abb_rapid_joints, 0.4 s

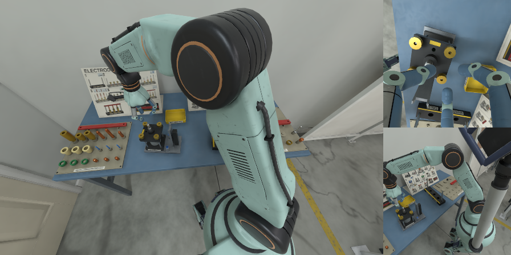R joints -24 23 83 -3 67 66, 483 218 1079, 0 0 -100, 76 -65 0, 39, tips 0 -27 146, 24 13 147, -24 14 146. Torso joints 280. Base. Head -24 54. Camera 39 180 1520, 53 -24 -81, -41 -91 0
MoveAbsJ [-24.5,22.8,83.4,-3.1,66.7,66.3], vmax, fine, tool0;
g_MoveTo 38.6;
Set_thumb [0.0,-27.1,146.4];
Set_index [23.7,13.1,146.7];
Set_middle [-23.8,14.1,146.2];
Set_torso [280.0];
Set_base [0.0,0.0,0.0];
Set_head [-24.0,54.3];

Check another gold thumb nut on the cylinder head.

MoveAbsJ [-23.7,21.3,85.7,-3.2,66.2,49.5], vmax, fine, tool0;
g_MoveTo 38.4;
Set_index [23.5,13.2,146.8];
Set_middle [-24.5,14.4,146.2];
Set_base [0.1,-0.1,0.0];
